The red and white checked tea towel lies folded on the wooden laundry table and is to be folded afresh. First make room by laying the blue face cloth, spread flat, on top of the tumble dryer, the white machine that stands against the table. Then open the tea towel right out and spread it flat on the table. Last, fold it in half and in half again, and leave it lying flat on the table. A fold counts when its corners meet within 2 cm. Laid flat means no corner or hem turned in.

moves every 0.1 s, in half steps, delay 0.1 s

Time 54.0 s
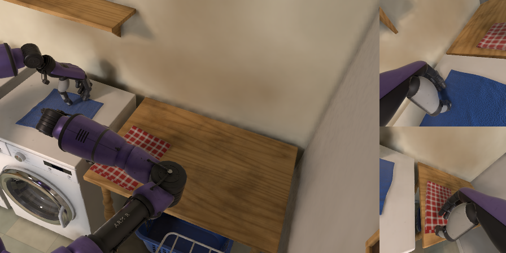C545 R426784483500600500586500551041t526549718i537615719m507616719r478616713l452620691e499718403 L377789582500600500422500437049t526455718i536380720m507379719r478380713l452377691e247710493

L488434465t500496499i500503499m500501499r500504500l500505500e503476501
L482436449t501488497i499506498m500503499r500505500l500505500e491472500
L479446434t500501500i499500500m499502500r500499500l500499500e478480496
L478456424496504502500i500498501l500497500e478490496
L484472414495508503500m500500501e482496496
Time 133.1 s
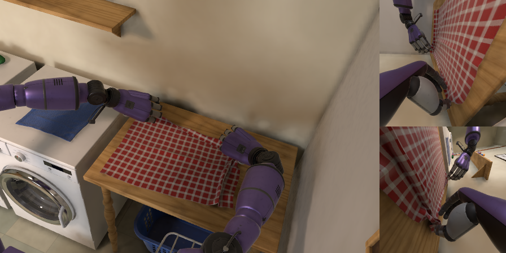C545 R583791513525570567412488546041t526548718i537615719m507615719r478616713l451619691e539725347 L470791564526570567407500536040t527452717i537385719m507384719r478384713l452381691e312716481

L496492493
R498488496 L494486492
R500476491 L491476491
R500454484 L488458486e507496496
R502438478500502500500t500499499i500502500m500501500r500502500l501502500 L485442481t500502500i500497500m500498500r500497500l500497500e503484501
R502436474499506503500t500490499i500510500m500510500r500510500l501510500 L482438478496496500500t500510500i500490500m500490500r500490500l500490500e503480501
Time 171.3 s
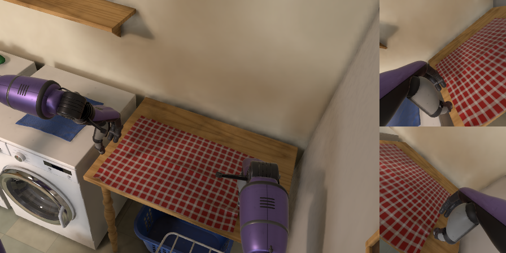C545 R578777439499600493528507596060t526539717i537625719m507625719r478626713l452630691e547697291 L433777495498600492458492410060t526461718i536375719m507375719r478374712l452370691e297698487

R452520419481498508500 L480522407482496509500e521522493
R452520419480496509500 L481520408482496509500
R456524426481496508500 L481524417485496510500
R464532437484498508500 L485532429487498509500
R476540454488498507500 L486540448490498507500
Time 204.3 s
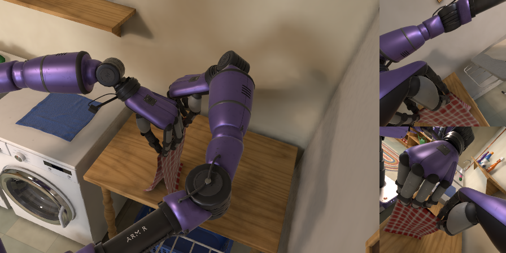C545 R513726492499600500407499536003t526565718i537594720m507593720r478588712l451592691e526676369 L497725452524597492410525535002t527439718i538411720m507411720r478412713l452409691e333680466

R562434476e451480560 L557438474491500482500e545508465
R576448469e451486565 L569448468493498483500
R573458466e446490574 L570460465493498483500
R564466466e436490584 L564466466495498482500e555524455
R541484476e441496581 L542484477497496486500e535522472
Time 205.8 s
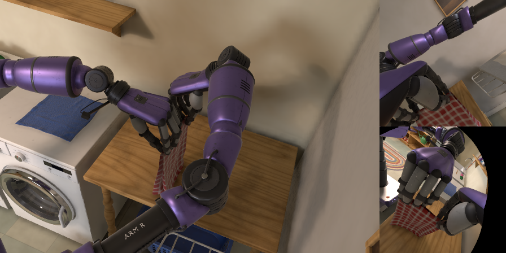C545 R512727493502600498407503536003t527565718i537595720m507593720r478588712l451592691e524673371 L496727453540591486415543532002t526439718i538411720m507410720r478412713l452409691e321681474

R432548525 L435548523501504511500e470544525
R435556523e482532534 L437556522502504512500e475544520
R439560521e483542541 L441560520502502512500e479544516
R441560520e482552543 L444562518502502512500e478542514
R439564521e480548543 L444564518501502511500e482542514
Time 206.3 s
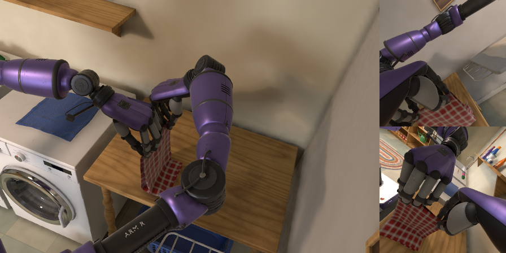C545 R494743499502600498407502536003t527565718i537595720m507593720r478588712l451592691e523678374 L478742460534593488413536533002t526439718i538411720m507411720r478412713l452409691e306686482

R441564520e478542543 L443564521501502511500
R441562520e476542544 L442560519501500511500
R441560520e474544545 L442560519501500511500
R441562520e473544546 L444560518501502511500
R439562521e470542545 L444562518503502510500
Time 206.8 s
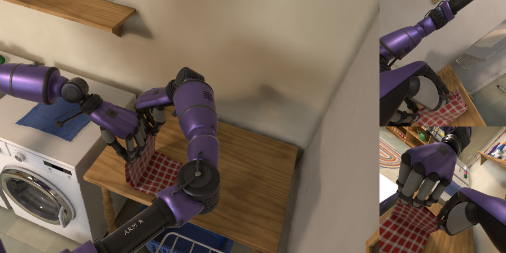C545 R478760506501600498407502536003t527565718i537595720m507593720r478588712l451592691e521686379 L462760466528595490411530534002t526439718i538411720m507411720r478412713l452409691e294690487

R441566520e469550548 L442564519503500510500
R441562522e466550547 L443560521503500510500
R442564519e465548548 L441562518501502511500
R441558522e462542547 L445556520501500511500
R440562519e461548546 L441564518501500511500
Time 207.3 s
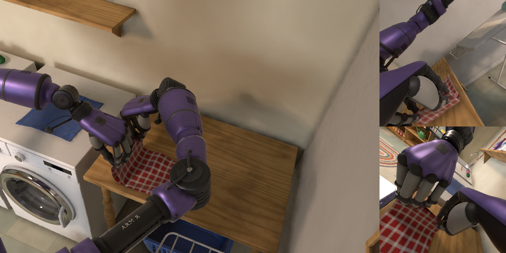C545 R462778512501600498407501536003t527565718i537595720m507593720r478588712l451592691e516693387 L446778472522597492409523535002t526439718i538411720m507411720r478412713l452409691e282695491

R442558519e459544547 L447558519502500508500
R447552519 L449552518502502508500
R450540517 L453540514501502506500
R459534513 L457532514
R469522510 L469522510
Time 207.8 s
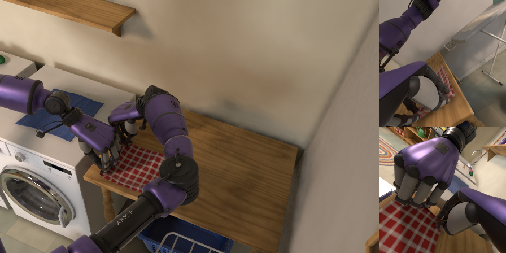C545 R448792517501600498407501536003t527565718i537595720m507593720r478588712l451592691e509700395 L433791477518598494409519536002t526439718i538411720m507411720r478412713l452409691e272701493

R480512504 L480514504
R489502501 L490506498
hold
R499498498
hold
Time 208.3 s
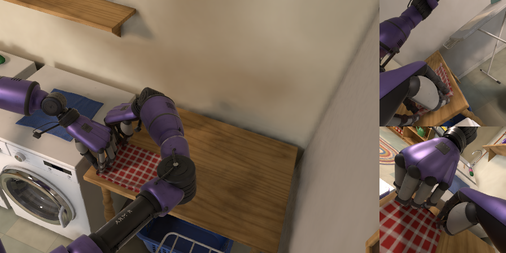C545 R443796519501600499407501536003t527565718i537595720m507593720r478588712l451592691e507702397 L428795479517598494408518536002t527439718i538411720m507411720r478412713l452409691e268704493

hold
R504482498e480506518 L501484497
R507462496e482494517 L504466495500500500500
R512434493e486486512 L511438492498500496500e512492498
R518414491e489478506 L517414489499500494500
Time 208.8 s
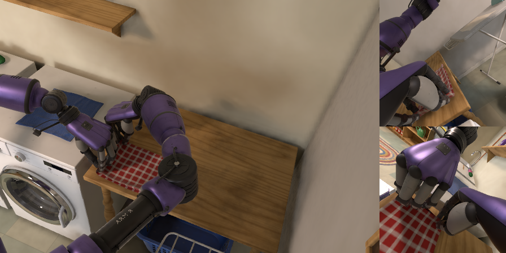C545 R444791519500600500407500536003t527565718i537595720m507593720r478588712l451592691e508700396 L429791479517598493409519536002t527439718i538411720m507411720r478412713l452409691e268703493

R522402491e488472507 L518402488500498496500
R523400488e485474510 L520402487498498496500
R534402487e487472509 L531404486497500495500e519502497
R545408483e488476507 L538412482496500493500e537502496
R554416478e491482505 L551422477496500493500e551496493
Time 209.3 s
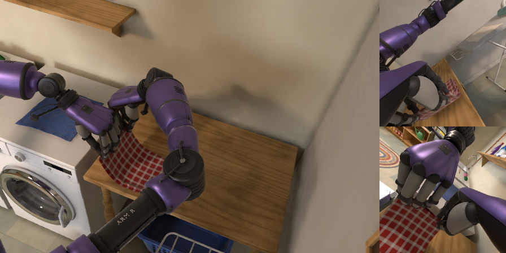C545 R452765516501600501407500536003t527565718i537595720m507593720r478588712l451592691e511688391 L436764476523597491410525535002t526439718i538411720m507411720r478412713l452409691e269692492

R562418476e493484504 L560420473498500492500e558502494
R566420472e493486504 L561424470498500492500e562504492
R566422472e489482508 L562424472497500490500e559502491
R566420474e484482513 L562422472497498490500e558502490
R567422473e482484517 L564422471497498490500e560504484
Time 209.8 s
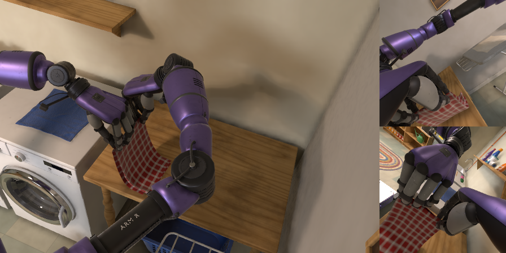C545 R469744509500600501407499536003t527565718i537595720m507593720r478588712l451592691e517679383 L453743470529595488412531535002t526439718i538411720m507411720r478412713l452409691e282685490

R568424471e480482518 L565426470499498489500e562504485
R571428471e479486520 L567432469498498488500e564508480
R574434470e478488523 L571438467498498488500e568510480
R578440468e476486524 L574440465499498489500e574514477
R581444466e474488527 L580446462499498489500e578516472
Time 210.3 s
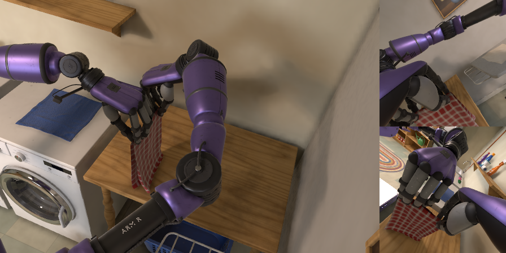C545 R488725502499600501407499536003t527565718i537595720m507593720r478588712l451592691e520673376 L472724462535593485414538534001t526439718i538411720m507411720r478412713l452409691e297680484

R583446465e472490533 L581448461499498489500e581516466
R584448467e466490538 L581448464498498488500e578518468
R583448465e461488546 L581450464498498488500e578518463
R579454465e457488552 L578456463499496489500e579518458
R574464465e454490558 L575464462500496491500e579520456
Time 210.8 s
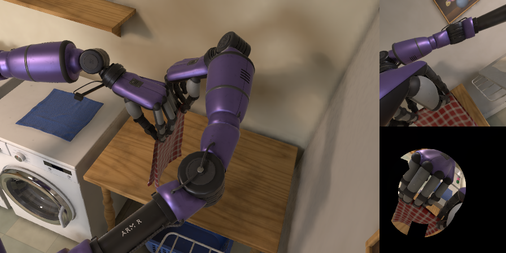C545 R511711493498600501407498536003t527565718i537595720m507593720r478588712l451592691e521668373 L495710453540590483416544533001t526439718i538411720m507411720r478412713l452409691e319678474

R571476467e451496562 L572476464500496491500e574522456
R567488469e451500569 L566488467e572524453
R561494470e446502574 L564492471e571526451
R553496472e442500578 L557494472e568526448
R537498476 L541496476e552526457
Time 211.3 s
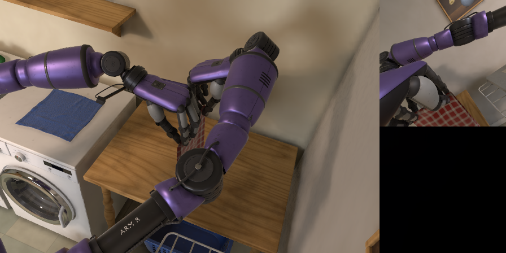C545 R531706485498600501407498536003t527565718i537595720m507593720r478588712l451592691e519666374 L514706446542589482417546533001t526439718i538411720m507411720r478412713l452409691e339677460

R520498482 L525496482e539520470
R505502488497498495500 L509498491
R496502493
hold
hold
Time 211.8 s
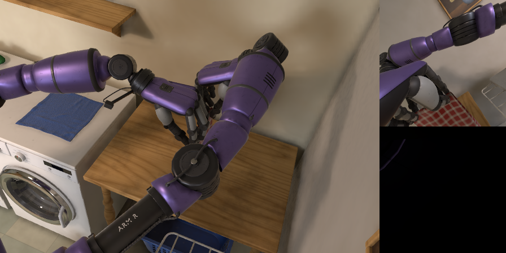C545 R536705484499600500406499535003t527565718i537595720m507593720r478588712l451592691e517665376 L520705444543589483417546532001t526439718i538411720m507411720r478412713l452409691e345678453

hold
hold
hold
hold
hold
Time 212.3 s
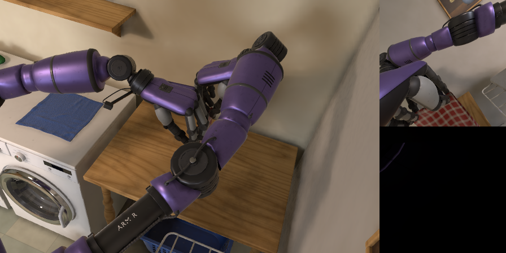C545 R536705484500600500406500535003t527565718i537595720m507593720r478588712l451592691e516665377 L520705444544588483418547532001t526439718i538411720m507411720r478412713l452409691e344678454

hold
hold
hold
hold
hold
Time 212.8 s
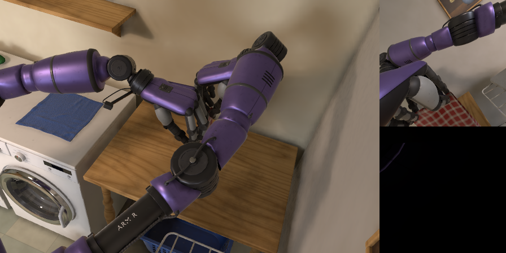C545 R536705484500600500406500535003t527565718i537595720m507593720r478588712l451592691e516665377 L520705444544588483418547532001t526439718i538411720m507411720r478412713l452409691e344678454

hold
hold
hold
hold
hold
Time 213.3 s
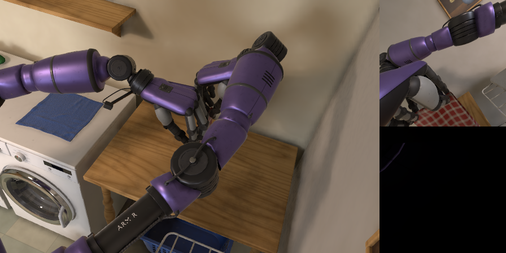C545 R536705484500600500406500535003t527565718i537595720m507593720r478588712l451592691e516665377 L520705444544588483418547532001t526439718i538411720m507411720r478412713l452409691e344678454

hold
hold
hold
hold
hold
R498502483500504500500 L495500487500502500500
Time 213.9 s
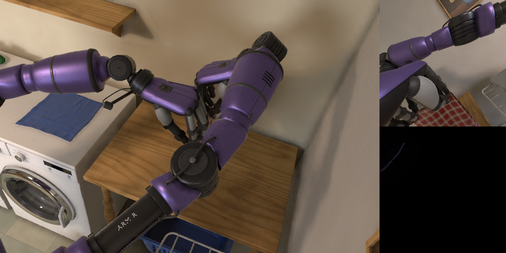C545 R536705484500600500406500535003t527565718i537595720m507593720r478588712l451592691e516665377 L520705444544588483418547532001t526439718i538411720m507411720r478412713l452409691e344678454

R499502473500506500500 L493500479500506500500
R503500460502510499500 L493500465500508500500
R507498449503512501500 L488502456500512500500
R507496440504514503500 L485502451500514500500
R506498438503514505500 L487502450500514500500e527514479
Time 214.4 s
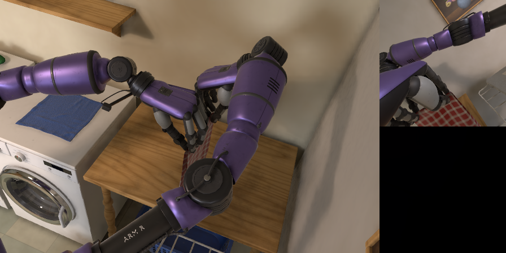C545 R537706476503600499409503542003t527565718i537595720m507593720r478588712l451592691e526666363 L518706438543588481420547537001t527439718i538411720m507410720r478412713l452409691e345680454

R507500440501514506500 L485504451498514501500e523506479
R508502446501514506500e521516462 L484504457498514501500e524514476
R500512462501510506500 L481512472498510501500
R490520478501506506500 L480520484498506501500
R481534499 L475536500
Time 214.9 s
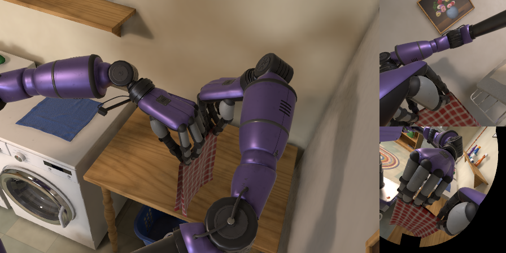C545 R539708462502600500415502553003t526565718i537595720m507593720r478588712l451592691e537669340 L515707426540588476426547547001t527439718i538411720m507410720r478412713l452409691e345680454

R474540511499500503500 L470542511
R466542521 L461540521499502503500
R455536526e489512547 L452536525500502504500e479532525
R449534532e486508550 L448532530501502506500e474524527
R442534535e486512550 L444532535502502508500e472524528
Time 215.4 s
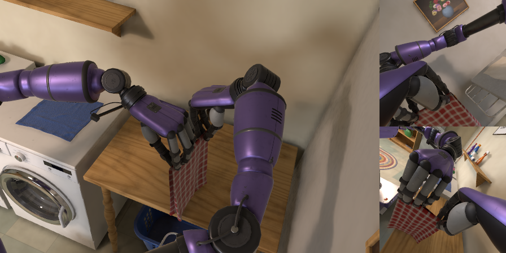C545 R532718465501600499416501554003t526565718i537595720m507593720r478588712l451592691e539674338 L508718430540589476426546549001t527439718i538411720m507411720r478412713l452409691e337685463

R438536537e486516555 L440534536502502508500e471524527
R438536537e485516553 L440536536503502510500
R440536536e484514551 L442534535503502510500
R442538535 L443536533503502510500
R444546535 L443546533503502510500
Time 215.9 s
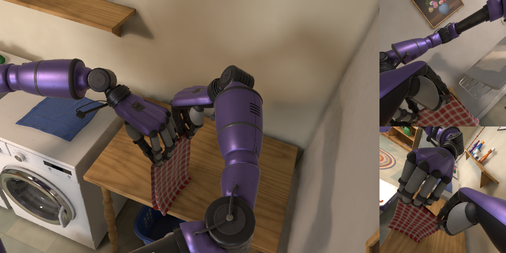C545 R514729476501600498416502554003t526565718i537595720m507593720r478588712l451592691e537675345 L490729441536591479424541550001t527439718i538411720m507411720r478412713l452409691e322687474

R445552534 L447552533504502512500
R447558533 L448556530504502512500
R446560531e483524550 L450558529503500510500
R446562531 L450560529503500510500
R447560533 L450562529504502512500
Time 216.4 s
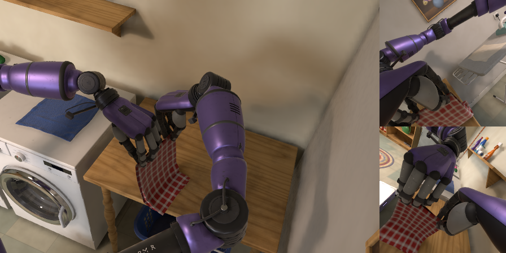C545 R501743485501600498416502554003t526565718i537595720m507593720r478588712l451592691e535679353 L477742450530594482422535551002t527439718i538411720m507411720r478412713l452409691e310692481

R449562532 L450560529506502511500
R451562531e479534554 L450560529505502509500
R448560530e477532555 L450560529503500510500
R449558532e475536556 L450560529503500510500
R451560531e474538557 L453556527505502509500
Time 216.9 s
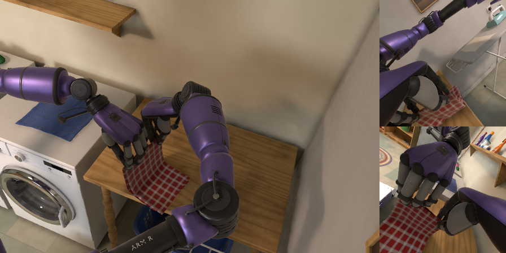C545 R485762495500600498416501554003t526565718i537595720m507593720r478588712l451592691e532685363 L461762460523596486419527552002t527439718i538411720m507411720r478412713l452409691e300698486

R453560527e475538554 L455558526505502509500
R453556527e472536553 L455556526503500510500
R454554529 L455554526502500508500
R457550530 L457548530503500505500
R459548533 L458550531503500505500e493534504
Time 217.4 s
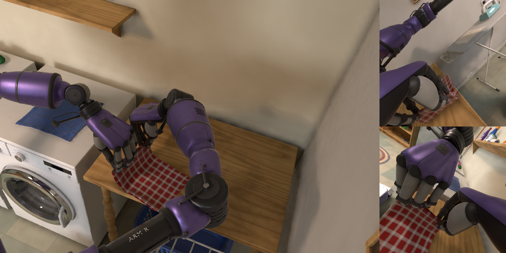C545 R472778504500600498416501554003t526565718i537595720m507593720r478588712l451592691e526691373 L449778468518598489418521553002t527439718i538411720m507411720r478412713l452409691e291703489

R463540538 L463540538503500505500
R467532540e454530563 L467530540
R468524542e451526562 L468524542
R468524542 L468524542
R471526540 L471526538
